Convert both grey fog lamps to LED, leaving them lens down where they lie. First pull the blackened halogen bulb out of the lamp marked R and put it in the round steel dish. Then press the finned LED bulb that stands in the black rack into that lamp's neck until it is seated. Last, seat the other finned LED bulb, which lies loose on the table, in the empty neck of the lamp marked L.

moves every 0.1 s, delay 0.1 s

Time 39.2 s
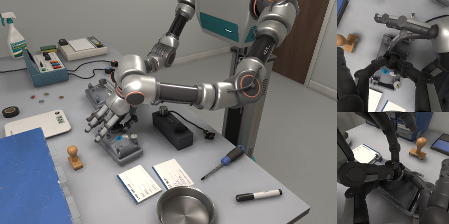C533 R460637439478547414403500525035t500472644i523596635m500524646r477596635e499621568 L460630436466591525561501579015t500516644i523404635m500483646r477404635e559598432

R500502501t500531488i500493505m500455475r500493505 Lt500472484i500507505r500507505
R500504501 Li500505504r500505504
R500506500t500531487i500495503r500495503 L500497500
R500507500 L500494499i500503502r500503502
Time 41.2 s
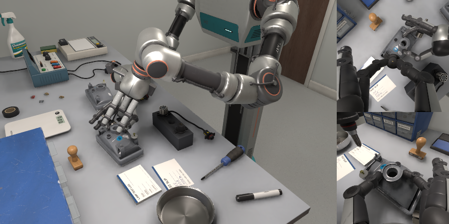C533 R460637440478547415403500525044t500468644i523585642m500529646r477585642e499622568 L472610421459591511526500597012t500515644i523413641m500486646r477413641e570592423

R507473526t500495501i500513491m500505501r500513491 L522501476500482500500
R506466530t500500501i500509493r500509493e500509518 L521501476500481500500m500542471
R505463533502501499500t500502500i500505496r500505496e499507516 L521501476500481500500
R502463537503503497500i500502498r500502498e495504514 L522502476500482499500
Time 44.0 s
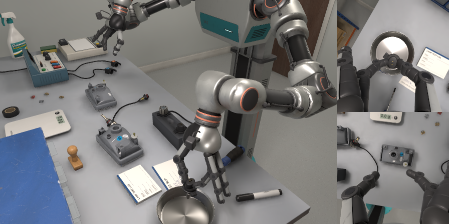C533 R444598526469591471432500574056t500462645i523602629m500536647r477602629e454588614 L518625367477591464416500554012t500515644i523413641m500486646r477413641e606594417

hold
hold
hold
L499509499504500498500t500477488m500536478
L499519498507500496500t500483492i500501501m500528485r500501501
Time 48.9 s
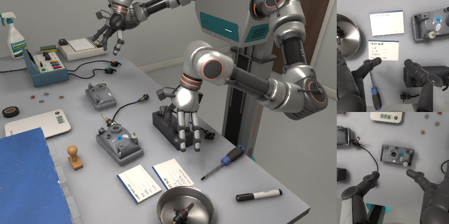C533 R444598526469591472432500574056t500462645i523602629m500536647r477602629e454587614 L507620417468594488463500593048t500533645i523399630m500468647r477398629e601600420

L495494551500515501500e489507505
L495494551501515501500e488501501
L495494551501516501500e487496498
L495495551500516501500
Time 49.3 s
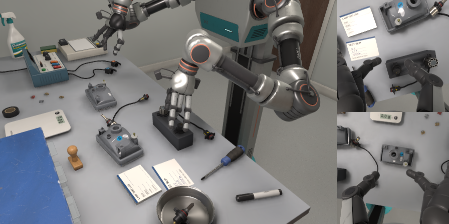C533 R444598526469591472432500574056t500462645i523602629m500536647r477602629e454587614 L505618437465594494483500598048t500533645i523399630m500468647r477398629e597601421

L495496551500515501500e481499502
L495499548501514501500e481497502
L496513538501510500500e489504505
L497526527501505500500e497513509
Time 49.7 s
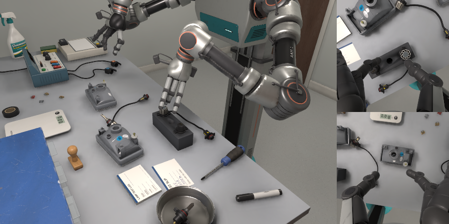C533 R444598526469591472432500574056t500462645i523602629m500536647r477602629e454587614 L504616458463593501505501600048t500533645i523399630m500468647r477398629e590600421

L498520513
L500507504
hold
L500500500
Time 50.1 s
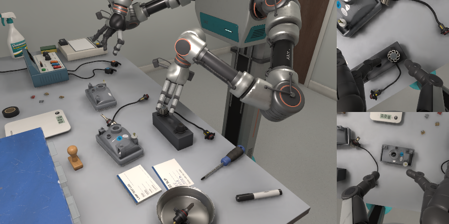C533 R444598526469591472432500574056t500462645i523602629m500536647r477602629e454587614 L503624466463593503509500600048t500533645i523399631m500468647r477398629e589604424

L499502500
L496510501500499500500
L493518501500498500500m500501500
L494520501t500496500i500499499m500506499r500501501
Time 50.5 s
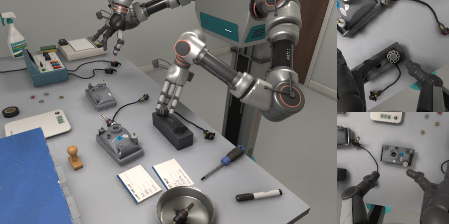C533 R444598526469591471432500574056t500462645i523602629m500536647r477602629e454587614 L502626466463593503508500600048t500533645i523399631m500468647r477398629e589605425

L496518501t500498500m500502500r500499500
L499516500t500495500m500507499r500500501
L500514500t500488497i500501501m500517495r500505504
L500508500t500499500i500497497m500499500r500501500
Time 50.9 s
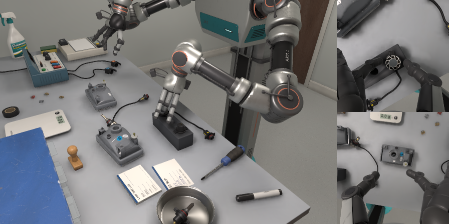C533 R444598526469591471432500574056t500462645i523602629m500536647r477602629e454587614 L500633466463593503508500600041t500531645i523400631m500472646r477397629e590607426

Li500497497r500498498
Lt500505501m500490502
Lt500499501i500498498m500501501
Lt500496501
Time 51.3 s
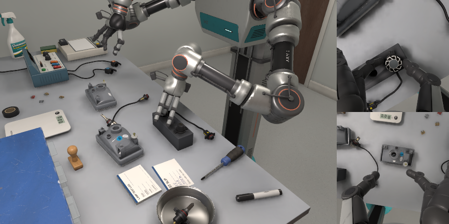C533 R444598526469591471432500574056t500462645i523602629m500536647r477602629e454587614 L500636466463593503508500600041t500530645i523400631m500471646r477397629e591608427

hold
Lt500495500m500505500
Lt500494500m500505500
Lt500494500m500505500
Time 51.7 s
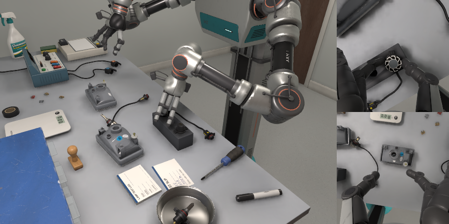C533 R444598526469591471432500574056t500462645i523602629m500536647r477602629e454587614 L500635466463593503508500600032t500526645i523400632m500476647r477397629e591608427

Lt500494498i500498498m500509497r500501501
Lt500483493i500501500m500527488r500505504
Lt500472486i500503503m500542476r500506505
Lt500469484i500505504m500544473r500506505
L500499500i500505504m500545473r500506505
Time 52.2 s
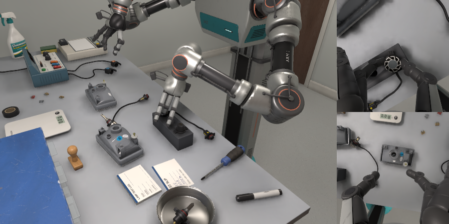C533 R444598526469591471432500574056t500462645i523602629m500536647r477602629e454587614 L500636466463593503508500600025t500522644i523404635m500478646r477402632e591608427

L500494500i500505504r500506505
L500487500i500504503r500507505
L500476500t500471486i500503502r500507504
L500466500r500507504e485491497
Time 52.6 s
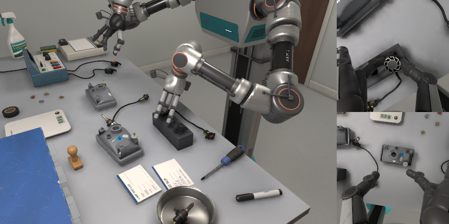C533 R444598526469591472432500574056t500462645i523602629m500536647r477602629e454587614 L500631466463593503507500600025t500521644i523409639m500478646r477409638e589606425

L499456498i500502501r500507504e480485494
L497450497i500502501r500507504e477469486
L496447497i500503502r500507503e478453479
L496447496i500504502e482446478
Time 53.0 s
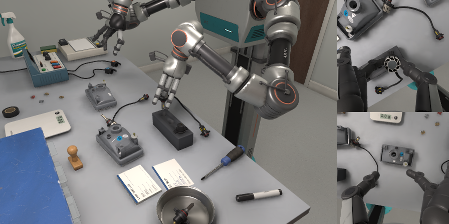C533 R444598526469591472432500574056t500462645i523602629m500536647r477602629e454587614 L500615466463593503507500600025t500521644i523412640m500478646r477416643e582599422

L497447496r500504501e485444481
L497447496e486445486
L496446496i500503501e488448490
L494447494e492448492
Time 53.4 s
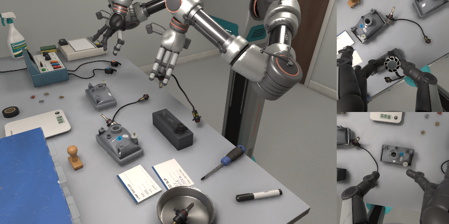C533 R444598526469591472432500574056t500462645i523602629m500536647r477602629e454587614 L498588464463593502507500600025t500521644i523416643m500478646r477423645e574570413

L489451488500499499500i500504502e493453495
L483457481500498499500i500504502e492461499
Re500500500 L474471473500496500500e493471501
L467486466500495501500e492483502
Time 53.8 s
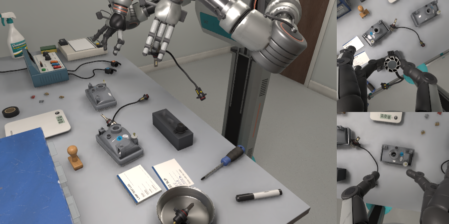C533 R444598526469591471432500574056t500462645i523602629m500536647r477602629e454587614 L494570459464593502506500600025t500521644i523420644m500478646r477423645e571555412

L464501463500495501500e490497504
L465514465500495501500
L471529471499496501500
L478540478499497501500
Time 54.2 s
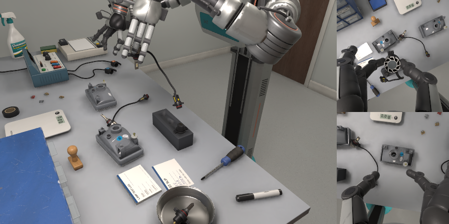C533 R444598526469591472432500574056t500462645i523602629m500536647r477602629e454587614 L479569444464593500498499600025t500521644i523422645m500478646r477423645e567552414

L488548487
L495553495
L499555499
L501550500
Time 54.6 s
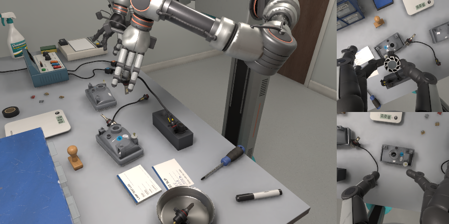C533 R444598526469591471432500574056t500462645i523602629m500536647r477602629e454587614 L472589438463593499496500600025t500521644i523422645m500478646r477423645e568561414

L501531500
hold
R500500501
hold
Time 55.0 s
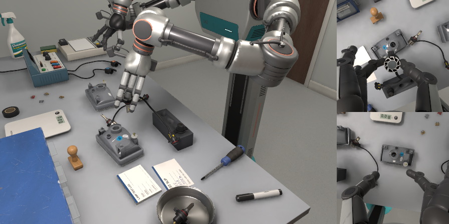C533 R444598526469591472432500574056t500462645i523602629m500536647r477602629e454587614 L472603437463593498496500600025t500521644i523422645m500478646r477423645e571567414

hold
hold
hold
hold
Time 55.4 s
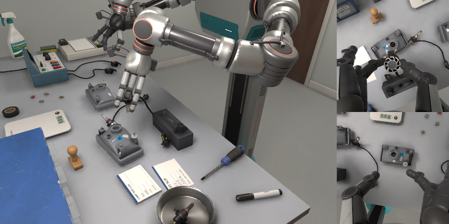C533 R444598526469591471432500574056t500462645i523602629m500536647r477602629e454587614 L472602438463593498496500600025t500521644i523422645m500478646r477423645e571567414

hold
hold
hold
hold
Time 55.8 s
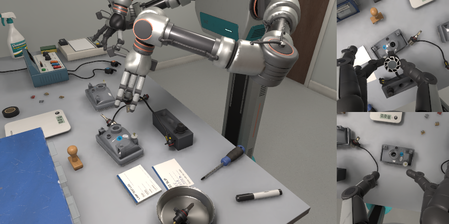C533 R444598526469591471432500574056t500462645i523602629m500536647r477602629e454587614 L472602438463593498496500600025t500521644i523422645m500478646r477423645e571567414

hold
hold
hold
hold
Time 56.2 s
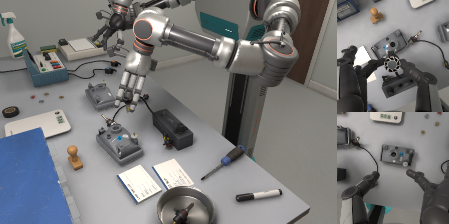C533 R444598526469591471432500574056t500462645i523602629m500536647r477602629e454587614 L472602438463593498496500600025t500521644i523422645m500478646r477423645e571567414

hold
hold
hold
L487510500499499499500
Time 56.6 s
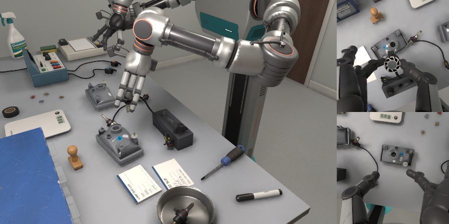C533 R444598526469591471432500574056t500462645i523602629m500536647r477602629e454587614 L472602438463593498496500600025t500521644i523422645m500478646r477423645e571567414

L475519500497498499500
L471523500
L475522500497499500500
L485521500
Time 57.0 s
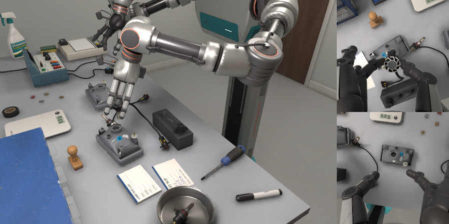C533 R444598526469591472432500574056t500462645i523602629m500536647r477602629e454587614 L462610438464593495494503600025t500521644i523422645m500478646r477423645e563569418

L494518500
L499516499
L500515499
L500514500
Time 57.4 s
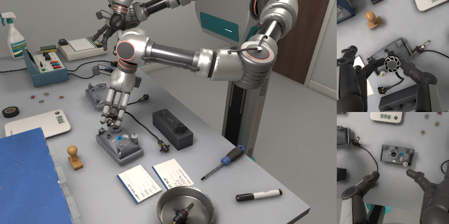C533 R444598526469591472432500574056t500462645i523602629m500536647r477602629e454587614 L460618437464593494494504600025t500521644i523422645m500478646r477423645e560572420

L500513500
L500513500
L501513500
L500512500
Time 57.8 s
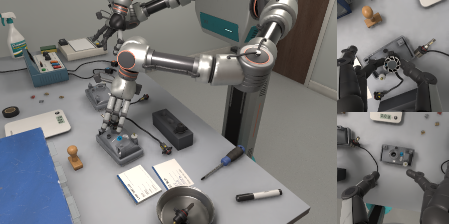C533 R444598526469591471432500574056t500462645i523602629m500536647r477602629e454587614 L460625437464593494494505600025t500521644i523422645m500478646r477423645e561576421

L500510500
L500509500
L500508500
L500508500
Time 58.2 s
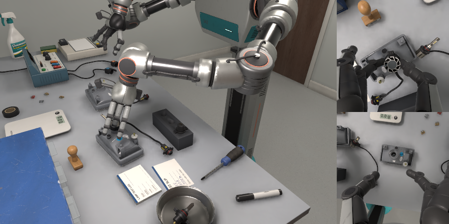C533 R444598526469591471432500574056t500462645i523602629m500536647r477602629e454587614 L460629438464593494494504600025t500521644i523422645m500478646r477423645e561577421

L501508500
L501511500
L501513499
L501513499
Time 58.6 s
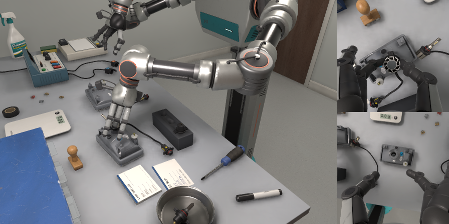C533 R444598526469591471432500574056t500462645i523602629m500536647r477602629e454587614 L460630438463593494494504600025t500520643i523422645m500478646r477423645e561578421

L501512499
L501509499
L501505499
L501501499
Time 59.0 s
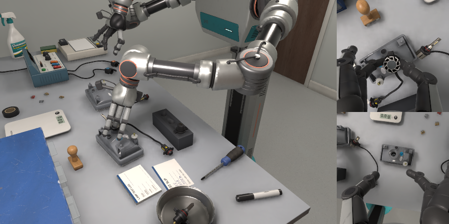C533 R444598526469591471432500574056t500462645i523602629m500536647r477602629e454587614 L460630438463593494494504600025t500520643i523422645m500478646r477423645e561578421

L501498499
L501498499
hold
hold
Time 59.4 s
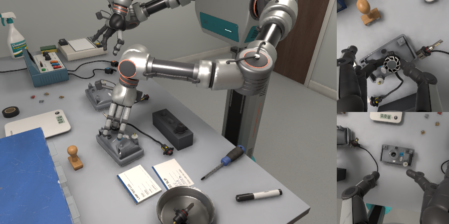C533 R444598526469591472432500574056t500462645i523602629m500536647r477602629e454587614 L460630437464593494494504600025t500521644i523422645m500478646r477423645e561578421

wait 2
L500500500
L500502500t500477490m500536482
Lt500492497m500513496
Lt500501500m500500501
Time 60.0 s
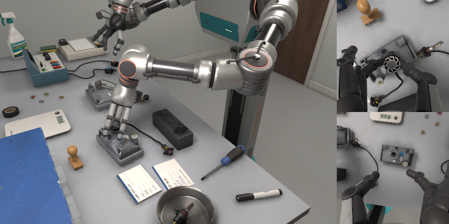C533 R444598526469591471432500574056t500462645i523602629m500536647r477602629e454587614 L460630437464593494494504600025t500521644i523422645m500478646r477423645e561578421

L500502500t500501500m500499500
Lt500502500m500499500
Lt500502500m500499499
Lt500507500i500492496m500496499r500492496
Lt500510501i500486492m500493500r500484492
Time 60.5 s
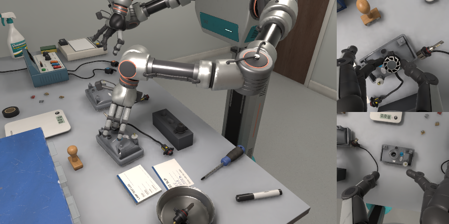C533 R444598526469591471432500574056t500462645i523602629m500536647r477602629e454587614 L460630437464593493494505600031t500524644i523422645m500475647r477423645e561578421

Lt500508501i500486492m500495500r500481489
Li500487491r500486491
L500498500i500489491r500490493
L500486500i500491493r500493495
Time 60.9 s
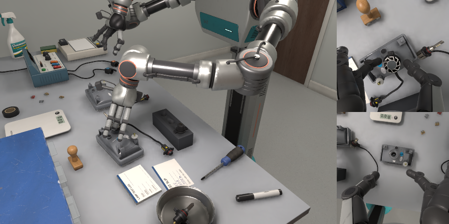C533 R444598526469591471432500574056t500462645i523602629m500536647r477602629e454587614 L460630437464593493494505600045t500532645i523407637m500469646r477405635e561578421

L500472500
L500466500
L500465500r500499499
L500466500
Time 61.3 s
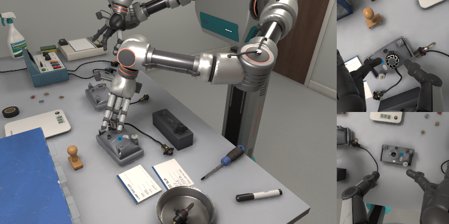C533 R444598526469591471432500574056t500462645i523602629m500536647r477602629e454587614 L460618437464593493494505600045t500532645i523398629m500469646r477399630e561572420

L500469500
L500481500
L500494500
hold
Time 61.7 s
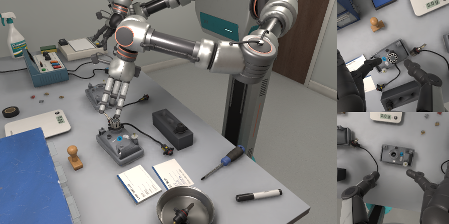C533 R444598526469591471432500574056t500462645i523602629m500536647r477602629e454587614 L460608437464593493494505600046t500532645i523398630m500469646r477399630e560568419

hold
hold
B500500499
B500500489
B500500472
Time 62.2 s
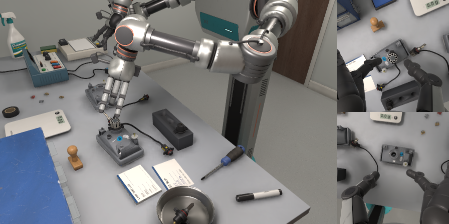C533 R444598526469591472433500574056t500462645i523602629m500536647r477602629e454587614 L460608438464593494494504600046t500532645i523398630m500469646r477399630e559568419

B500500455
B500500447
B500500448
B500500459
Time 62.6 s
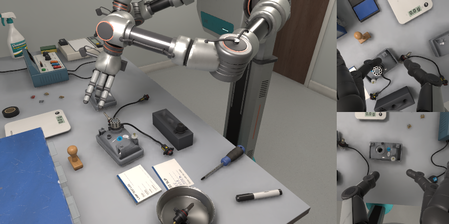C533 R440598543466591475442500581056t500462645i523602629m500536647r477602629e461587630 L445608454464593498506504600046t500532645i523398630m500469646r477399630e542568424

B500500476
L501500498
hold
hold
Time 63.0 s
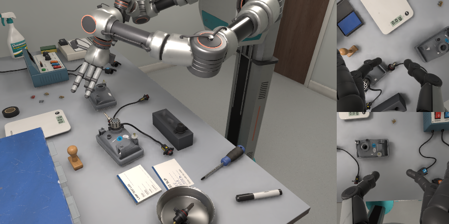C533 R439598556464591478449500586056t500462645i523602629m500536647r477602629e467587640 L437608466464593501514505599046t500532645i523398630m500469646r477399630e531568428

hold
hold
L501502498502507497500t500497500m500502500
L502505494504513494500t500495500m500508500
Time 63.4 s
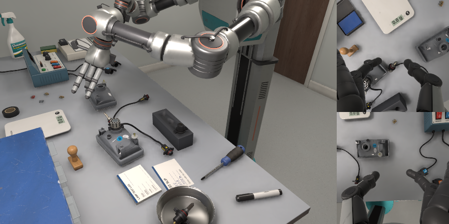C533 R439598556464591478448500586056t500462645i523602629m500536647r477602629e467587640 L437608466464593502515504599046t500532645i523398630m500469646r477399630e531568428

L502506493505515493500m500510500
L502506494505515493500t500495500m500504500
L502506495505515493500t500495500m500504500
L503506495505516493500t500495500
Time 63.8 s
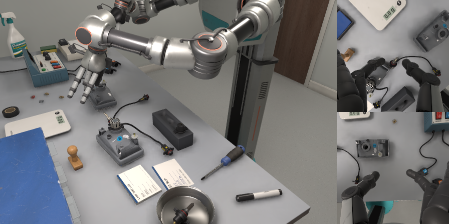C533 R439598555464591478448500586056t500462645i523602629m500536647r477602629e467587640 L438610463474596514534496594033t500528645i523398630m500477646r477399630e530569429

L502506495505516493500t500497499m500505499r500499499
L502506494505515492500t500488496i500502502m500518494r500501501
L502507494505515492500t500497499i500500499m500504499r500499499
L502507494504515493500t500491498i500502502m500511497r500501500
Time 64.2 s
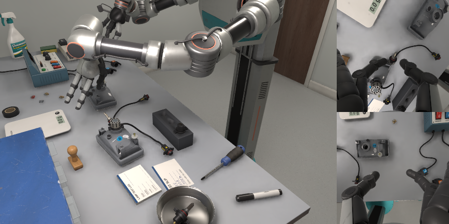C533 R439598555464591478449500586056t500462645i523602629m500536647r477602629e467587640 L440613461493596527556482581014t500520643i523399630m500488643r477400631e524568434

L502507495504515493500t500504502i500498498m500490503r500498498
L502507496505515493500m500491503r500496496
L502513497504515493500r500496496
L503521500503513494500r500496496
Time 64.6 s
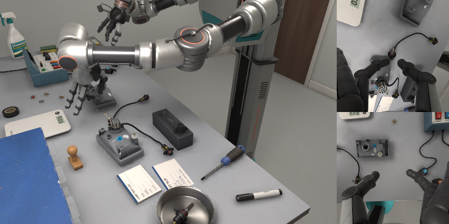C533 R439598555464591478449500586056t500462645i523602629m500536647r477602629e467587640 L441616459510594534571469564021t500521644i523400631m500481646r477401632e517567443

L504529504502508496500i500497497
L505531507r500496496
L503520505
Li500496497
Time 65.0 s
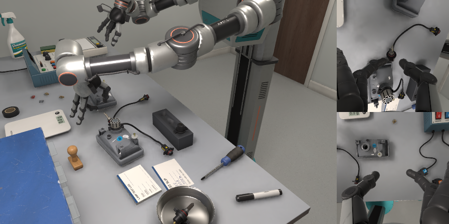C533 R439598555464591478449500586056t500462645i523602629m500536647r477602629e467587640 L443628461518592535575464555025t500522645i523400631m500479647r477401633e515571447

L500500500
Li500498498r500496496
L500502500
L501509502
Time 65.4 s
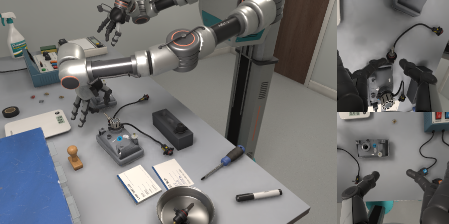C533 R439598555464591478448500586056t500462645i523602629m500536647r477602629e467587640 L443629461518592535575464556025t500522645i523397629m500479647r477402633e515571447

L502516505
L502518507r500496496
L502517507t500498500m500502500
L502515505t500496499i500501501m500506498r500496497
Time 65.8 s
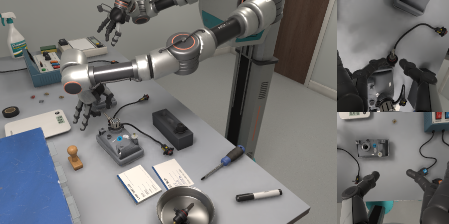C533 R439598555464591478448500586056t500462645i523602629m500536647r477602629e467587640 L444635463518592535575464556025t500522645i523397629m500479647r477402633e516575447

L502513504t500498500i500501500m500502500r500495496
L502511504t500496499i500501501m500506498r500496497
L502510504t500488496i500505504m500518493r500501501
Lt500499500i500499500m500502500r500499499
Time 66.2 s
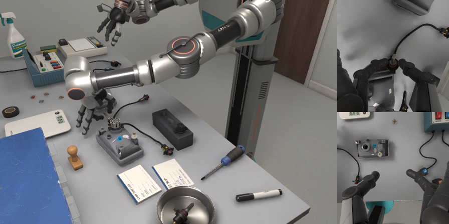C533 R439598555464591478448500586056t500462645i523602629m500536647r477602629e467587640 L445640465518592535575464556019t500520644i523398630m500483646r477398630e517578448

Lt500492498i500503502m500510497r500501501
L500500500t500500501i500498498m500499502r500499499
Lt500487495i500503502m500517492r500501501
Lt500478488i500505504m500530480r500504503
